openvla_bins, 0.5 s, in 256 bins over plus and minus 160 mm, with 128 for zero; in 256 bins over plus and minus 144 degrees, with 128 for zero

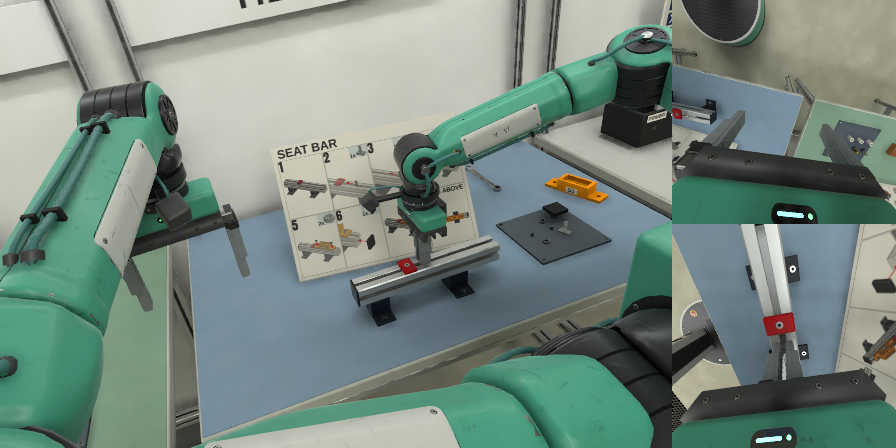R 169 62 907, 15 83 54, -29 -48 83, 6. L -173 71 577, 16 83 53, -92 32 -22, 110. Base. Camera 1520, -15 -83 -54

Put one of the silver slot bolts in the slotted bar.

126 129 128 128 128 128 49 128 128 128 128 128 128 255 128 128 128
